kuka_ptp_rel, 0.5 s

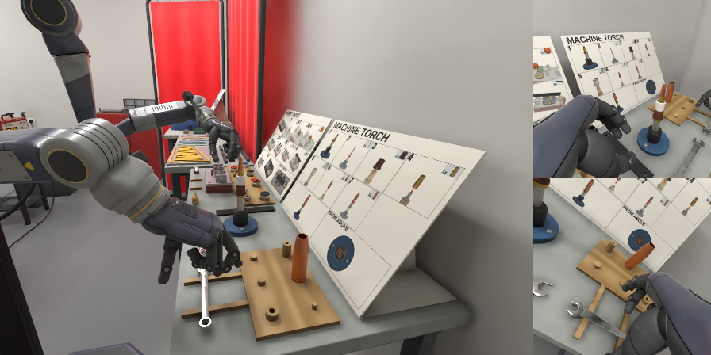R joints 33 -11 -15 107 12 -59 -23, 419 -252 53, 5 0 -100, 100 1 5, 85, tips 15 -12 123, 23 106 124, 6 70 120, -10 40 66, -21 39 59. L joints 16 13 0 88 59 -82 -27, 479 111 151, -12 -66 -74, -90 39 -20, 25, tips 15 -27 124, 23 -67 126, 6 -67 126, -10 -40 66, -21 -40 59. Torso joints 754. Base. Camera 432 -605 328, 23 92 -32, 97 -23 4

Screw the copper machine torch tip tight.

R: GRIP(96.0)
R: SET_thumb({thumb_x -0.1, thumb_y 1.1, thumb_z -0.1})
R: SET_index({index_x -0.1, index_y -3.3, index_z 0.1})
R: SET_middle({middle_x 0.4, middle_y 9.9, middle_z -0.6})
